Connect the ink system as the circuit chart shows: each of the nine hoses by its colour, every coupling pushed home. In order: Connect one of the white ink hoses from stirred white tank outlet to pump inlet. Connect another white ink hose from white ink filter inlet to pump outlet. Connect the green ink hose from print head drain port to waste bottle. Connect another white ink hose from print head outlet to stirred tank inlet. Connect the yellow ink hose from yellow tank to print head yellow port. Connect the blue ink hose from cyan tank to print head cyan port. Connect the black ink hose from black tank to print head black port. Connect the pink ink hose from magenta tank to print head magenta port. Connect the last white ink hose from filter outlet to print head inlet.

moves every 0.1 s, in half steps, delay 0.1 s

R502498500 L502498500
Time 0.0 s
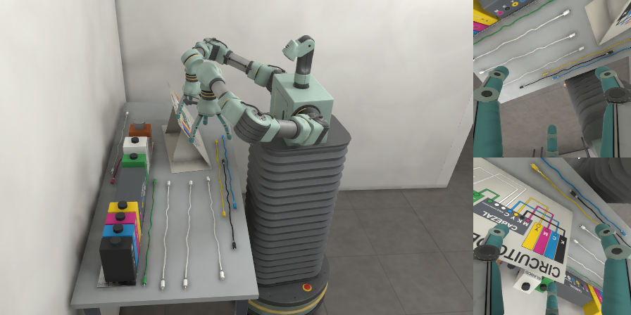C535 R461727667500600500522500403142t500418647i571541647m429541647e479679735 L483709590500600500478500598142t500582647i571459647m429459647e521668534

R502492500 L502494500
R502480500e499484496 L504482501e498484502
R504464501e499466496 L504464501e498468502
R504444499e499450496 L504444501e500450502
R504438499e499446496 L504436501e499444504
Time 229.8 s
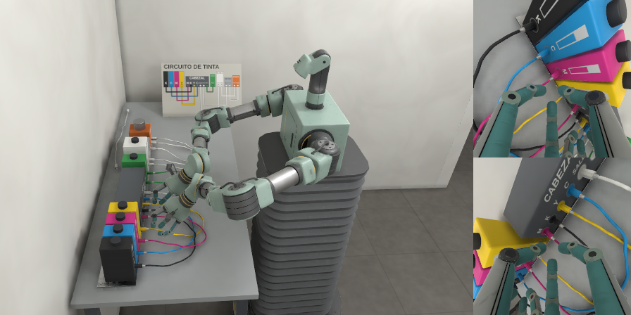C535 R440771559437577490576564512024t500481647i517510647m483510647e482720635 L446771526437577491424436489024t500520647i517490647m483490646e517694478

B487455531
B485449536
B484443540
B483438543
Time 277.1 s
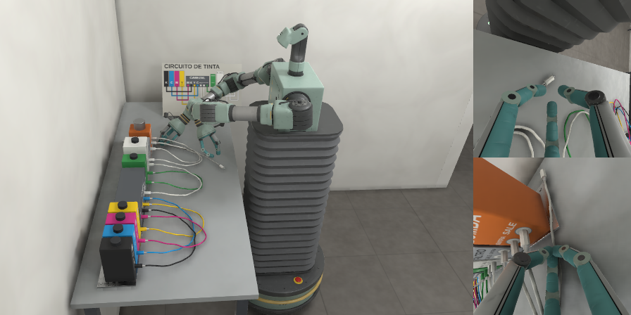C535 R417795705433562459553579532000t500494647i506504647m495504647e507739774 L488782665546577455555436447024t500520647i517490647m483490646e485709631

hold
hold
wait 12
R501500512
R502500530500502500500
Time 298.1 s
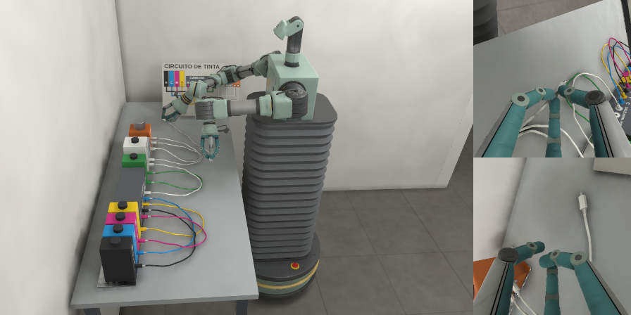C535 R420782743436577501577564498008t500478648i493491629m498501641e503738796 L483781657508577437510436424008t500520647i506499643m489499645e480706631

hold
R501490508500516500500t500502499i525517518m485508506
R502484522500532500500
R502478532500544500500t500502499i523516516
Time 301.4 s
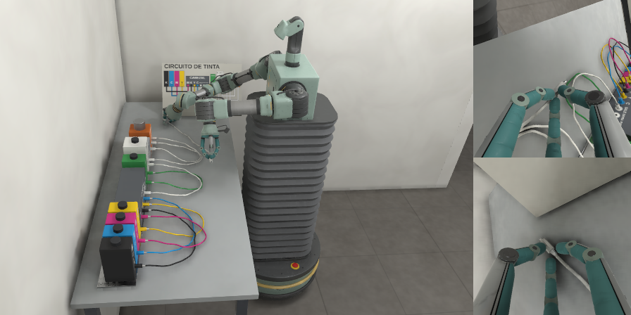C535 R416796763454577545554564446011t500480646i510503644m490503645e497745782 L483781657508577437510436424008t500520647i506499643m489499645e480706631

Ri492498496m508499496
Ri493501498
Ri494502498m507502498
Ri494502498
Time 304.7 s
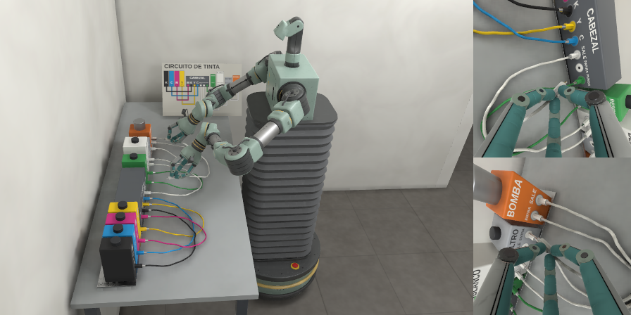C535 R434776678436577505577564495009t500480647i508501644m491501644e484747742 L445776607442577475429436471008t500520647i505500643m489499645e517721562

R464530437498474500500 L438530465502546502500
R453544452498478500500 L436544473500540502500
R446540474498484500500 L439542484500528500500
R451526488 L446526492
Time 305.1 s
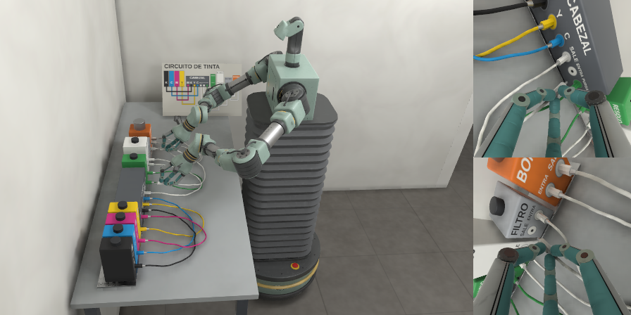C535 R426783667436577495577564506009t500480647i508501644m491501644e482744738 L433783600436577491424436491008t500519647i504500643m489499645e521721559

R468508498 L464508499502506500500
R486500501
hold
R504496502500500502500
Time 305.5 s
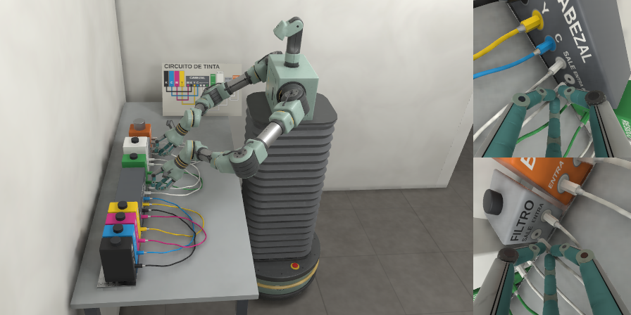C535 R422785666437577494577564507009t500480647i508501644m491501644e482742737 L428785600436577493423436493008t500519647i504500643m489499645e519721560

hold
hold
L502498504
hold
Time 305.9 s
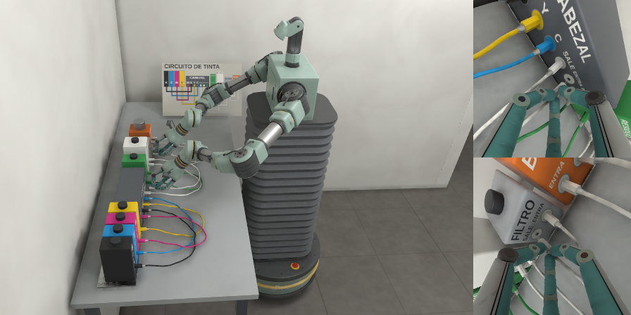C535 R422784666436577494576564507009t500480647i508501644m491501644e482742737 L429785600436577494424436493008t500519647i504500643m489499645e519721560

R502498504 L502498506
R504498506 L501496508
L501496508
hold
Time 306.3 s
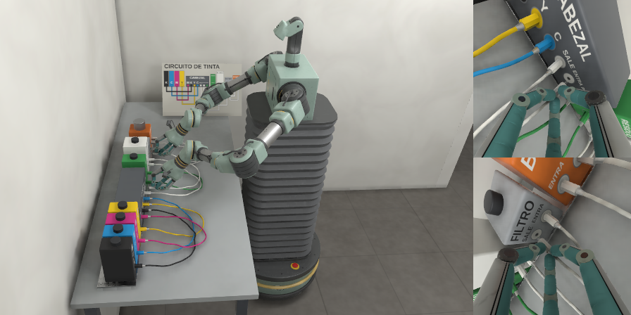C535 R422785667436577494576564507009t500480647i508501644m491501644e482743737 L428785601436577494424436493008t500519647i504500643m489499645e518721561

hold
R502498502
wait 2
R500496502 L500496500
R496496504 L496494496
R490494503 L490494495
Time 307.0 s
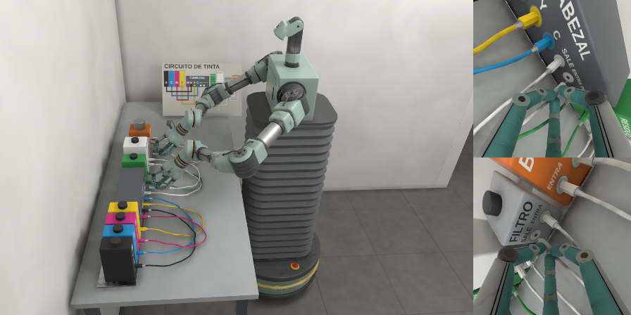C535 R422785667436577494576564507009t500480647i508501644m491501644e482742737 L428785601436577494424436493008t500519647i504500643m489499645e518721561

R488496503 L488496495
R486496501 L486496499
R486496501 L488496501
R490496501 L490496503
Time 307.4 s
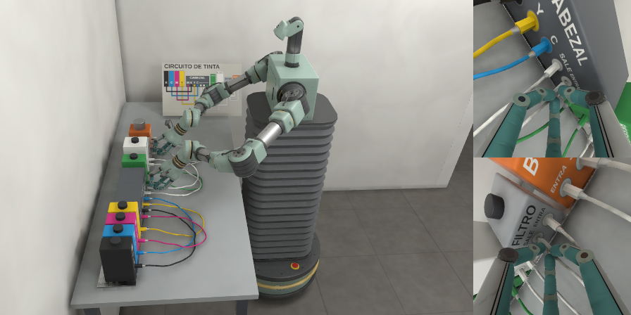C535 R420785667436577494576564507009t500480647i508501644m491501644e481741737 L426784600436577494423436493008t500519647i504500643m489499645e517721562

hold
hold
hold
R490496505500500506500 L492498499499500508500
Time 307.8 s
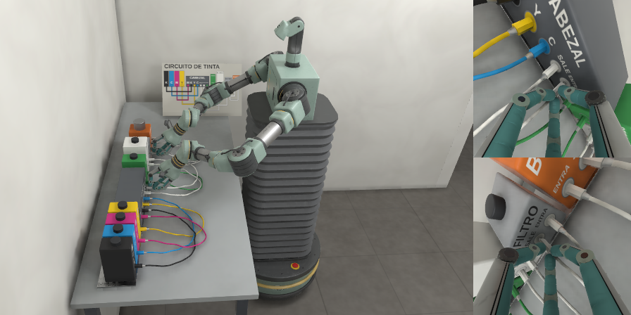C535 R419785666436577494576564507009t500480647i508501644m491501644e481741736 L426784600436577494423436492008t500519647i504499643m489498645e517721562

R486494505499500512500 L490496499499500512500
R483494507499500514500 L486496497499500514500
R481494507499500514500 L482494499499500514500i487505492
R477496508499500512500 L478496498499500512500m513504493
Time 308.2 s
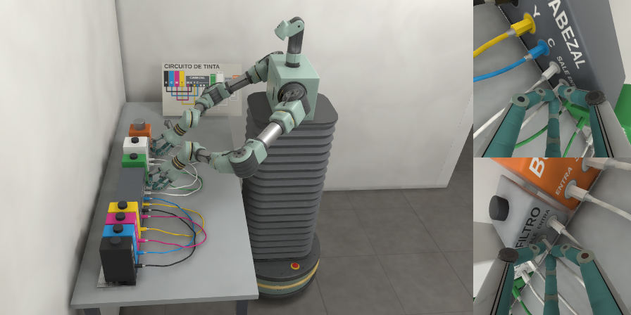C535 R418784667432573493572569507009t500480647i508503644m492503645e481742737 L425784599432573493427432493008t500519647i505497643m489496646e518722562

R475496506499500510500i488494493m512494493 L478496498497500510500
R477498506 L480496499497500508500
hold
L484496501500500504500
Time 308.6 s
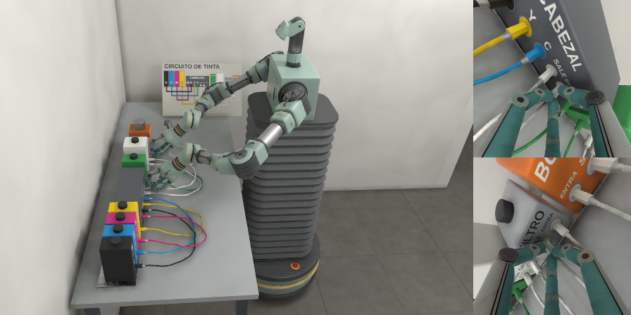C535 R417784667430571492570571507010t500480647i508504644m491505645e481742737 L423784599429570493430429493009t500519647i504496644m488495646e518724562

hold
hold
R497496508i506504501m494504501 L500496502500500502500i506498501m495495501
R511490509500502502500i512507502m489507502 L514490503500500500500i517493504m493494501
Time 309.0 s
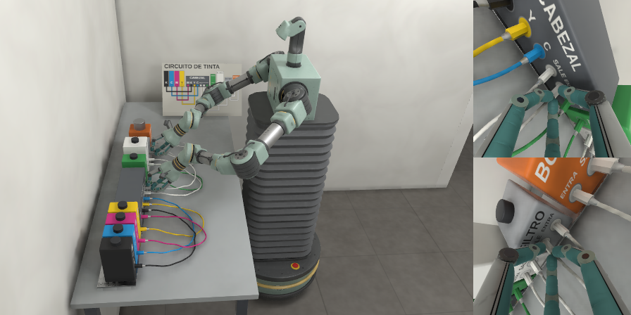C535 R417784667429570492570571507010t500480647i508505644m490505645e481742737 L423784599429570493430429493010t500519647i504496644m488494646e518724562

R527470510500502496500i514508503m488508502 L530468504500500496500i520492504m492493501
R545446509501502490500i508505502m490507502 L546444505501500490500i513493503
R552424508501500486500i504502501m498502500 L550420506501500486500i507496501m499499500
R548422505503500486500i499500500m502499500 L548420505501500484500i498500500m501501500
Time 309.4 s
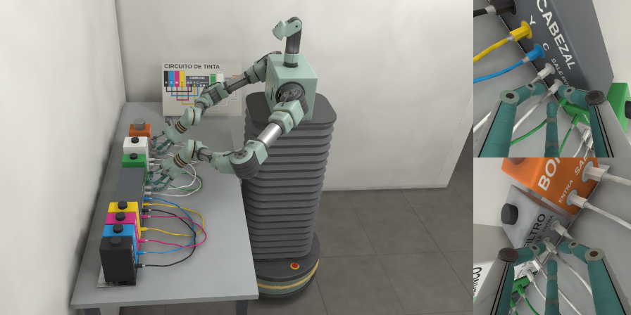C535 R421777668432573493573568507028t500480647i519511647m479513647e481741740 L428777600432573494427432493028t500519647i521488647m481488647e521719558

R530446504503500488500i498499500m504497500 L530444506i497502499m502502500
R514472503m503498500 L514474503i496502499
hold
hold
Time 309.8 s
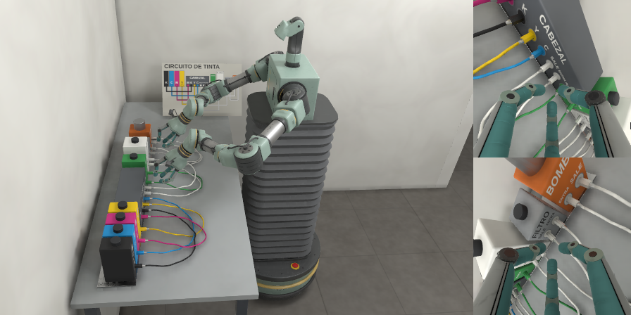C535 R425771668436577494577564508024t500480647i517510647m483510647e480739739 L432771600436577494424436493024t500520647i518490646m482490647e521714557

Li499500500
hold
hold
L504494502
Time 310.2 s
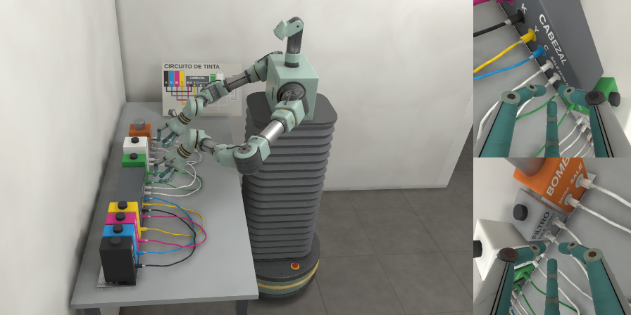C535 R425771668436577494577564508024t500480647i517510647m483510647e480739739 L432771600436577494424436493024t500520647i517490646m483490647e521714557

R504496500 L502494500
L502494500
hold
hold
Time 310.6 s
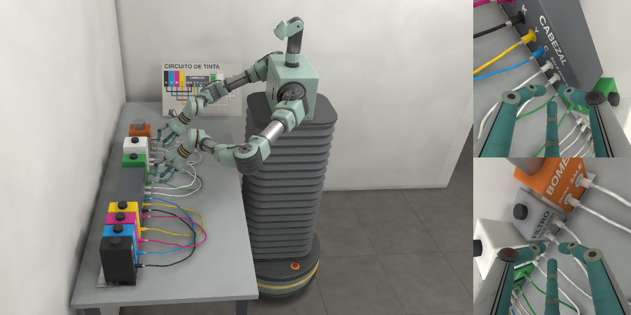C535 R425771668436577494577564508024t500480647i517510647m483510647e480739739 L432770599436577494424436493024t500520647i517490646m483490647e521714556

hold
R504492502 L504492504
R504480502e500482500 L502480504e496482504
R502462502e500462500 L502460502e496464504
R502442502e498444500 L502442502e496446502
R502432504e496438500 L504432502e496440502
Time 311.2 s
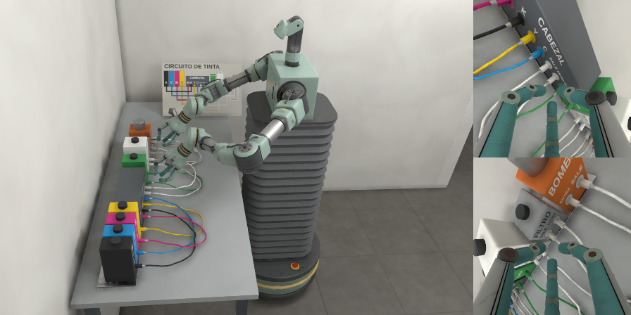C535 R425767668436577494577564508024t500480647i517510647m483510647e479734739 L432766599436577494424436493024t500520647i517490646m483490647e521709556

R504436504e498442500 L504436502e496444502
R502438502e498444498 L502440502e496446504
R502446502e500448498 L502446502e496450504
R502458502e502454498 L502458502e496456504
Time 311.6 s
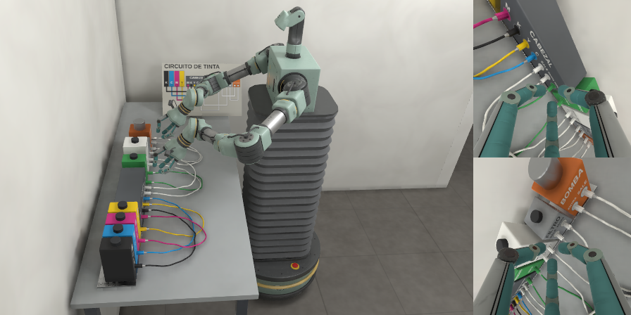C535 R425755668436577494576564508024t500480647i517510647m483510647e479724739 L432755599436577494424436493024t500520647i517490646m483490647e521699556

R504474502e504468500 L502474502e496472506
hold
hold
hold
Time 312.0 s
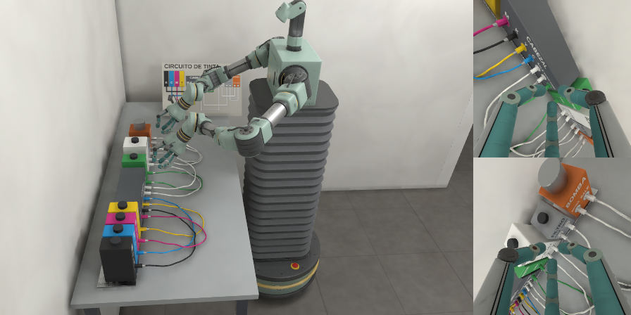C535 R425752668436577494577564508024t500480647i517510647m483510647e480720739 L432752599436577494424436493024t500520647i517490646m483490647e521695556

hold
hold
R508478529494512496500t500497500i503502500m497501500
R512462555489524491500t500488500i510506500m490506500
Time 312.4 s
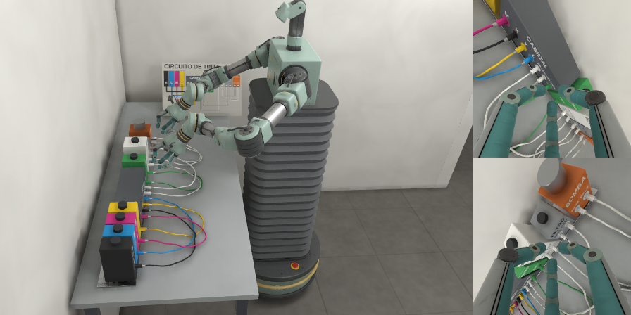C535 R425752668436577494577564508024t500480647i517510647m483510647e480720739 L432752599436577494424436493024t500520647i517490646m483490647e521695556

R516448579483536487500t500480500i517510500m483510500
R518444586481540485500t500475500i522513500m478513500
R520440590481542485500t500478500i521512500m479512500
R519438592481542485500
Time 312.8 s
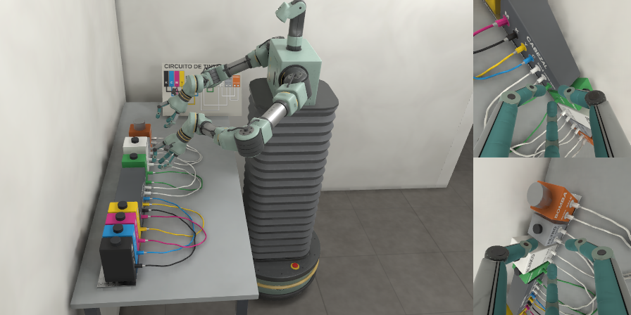C535 R428744681442581499581558486066t500458647i535520647m465520647e479718747 L432752599436577494424436493024t500520647i517490646m483490647e521695556

R521438594481542485500
R521440598481542483500
R522442606481544483500
R524444614481544483500
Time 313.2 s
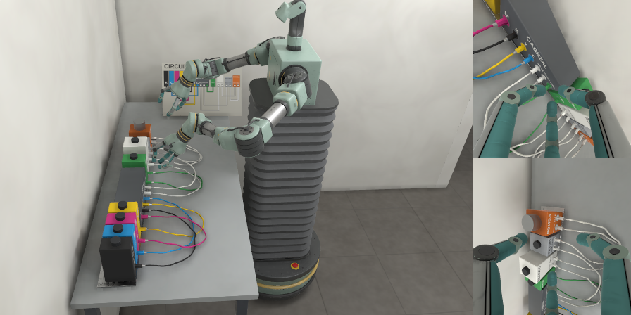C535 R431735697450586502579547460088t500448647i545526647m455526647e477708761 L432752599436577494424436493024t500520647i517490646m483490647e521695556

R525448622483542483500
R527452628483540483500e526442608
R528458632483536485500e540458609
R530464635485534485500e550468608
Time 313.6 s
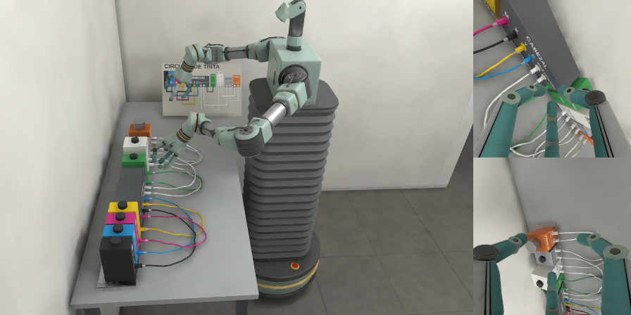C535 R435727717459591504570535437089t500448647i545526647m455526647e481697780 L432752599436577494424436493024t500520647i517490646m483490647e522695556

R530472637487532487500
R530478637487530487500
R530482639489528489500
R532482639489526489500
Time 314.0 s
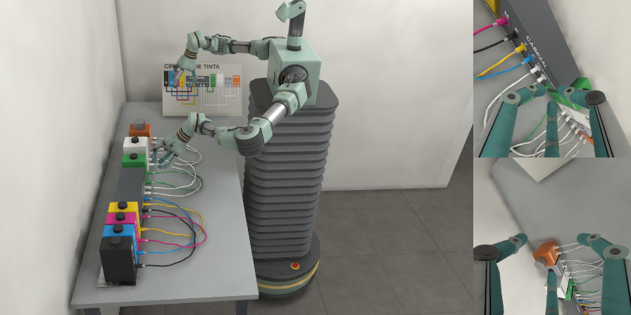C535 R440723740467594503559524423089t500448647i545526647m455526647e492693799 L432752600436577494424436493024t500520647i517490646m483490647e521695556

R532482639489526489500e582486582
R530480639489526489500e583486574
R530480639489526489500e583488566
R530480639489526489500
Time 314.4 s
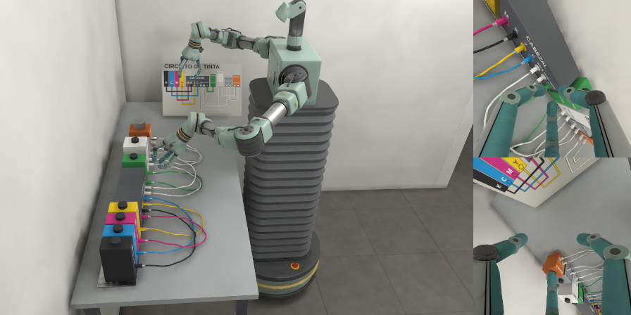C535 R446720767474596501546513412089t500448647i545526647m455526647e508690813 L432752600436577494424436493024t500520647i517490646m483490647e521695556

R530480639489528489500
R532482639489528489500
R532482637489528491500
R530482637489526491500
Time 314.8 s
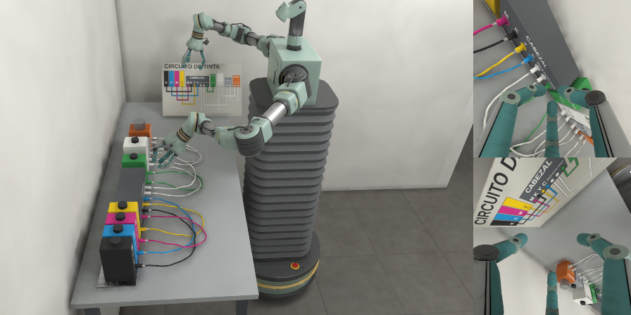C535 R451717788479598498533505406089t500448647i545526647m455526647e522685822 L432752600436577494424436493024t500520647i517490646m483490647e521695556

R530482637489526491500
R530486637489526489500
R530494637491526489500
R530502633491524491500
